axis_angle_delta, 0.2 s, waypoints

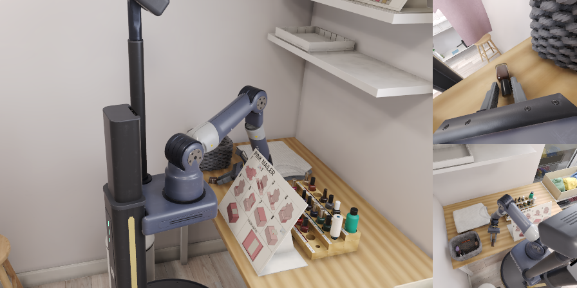R 342 234 18, -71 46 -53, 54 84 0, 29. Base. Camera -482 -1271 1034, 42 80 -44, 89 -45 4

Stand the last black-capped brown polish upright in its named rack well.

position: 0.0 0.0 0.0; rotation: 0.48 -0.85 -0.21 0.1; gripper: 2.4
base: 0.0 0.0 0.0
